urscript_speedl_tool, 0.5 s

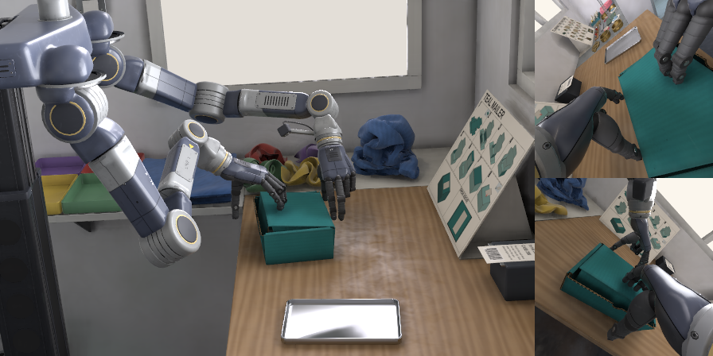R -60 719 1767, 19 98 2, 98 -19 10, 92, tips 11 -13 122, 21 94 125, 4 93 125, -13 89 121, -28 93 108. L 104 737 1797, 0 100 0, -17 0 99, 96, tips 15 12 123, 24 -106 124, 7 -106 125, -10 -40 66, -21 -39 59. Base. Camera 810, -2 34 94, 100 6 0

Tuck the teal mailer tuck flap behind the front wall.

speedl(in_tool([-0.003, -0.026, 0.030, -0.11, 0.00, 0.00]), a=5) # right
rq_move(12) # right
set_thumb([0.000, 0.000, 0.000]) # right
set_index([0.000, 0.000, 0.000]) # right
set_middle([0.000, 0.000, 0.000]) # right
set_ring([0.000, 0.000, 0.000]) # right
set_little([0.000, 0.000, 0.000]) # right
speedl(in_tool([-0.001, 0.000, 0.000, 0.00, 0.00, 0.00]), a=5) # left
rq_move(0) # left
set_thumb([0.000, 0.000, 0.000]) # left
set_index([0.000, 0.000, 0.000]) # left
set_middle([0.000, 0.000, 0.000]) # left
set_ring([0.000, 0.000, 0.000]) # left
set_little([0.000, 0.000, 0.000]) # left
set_base([0.000, 0.000, 0.000])
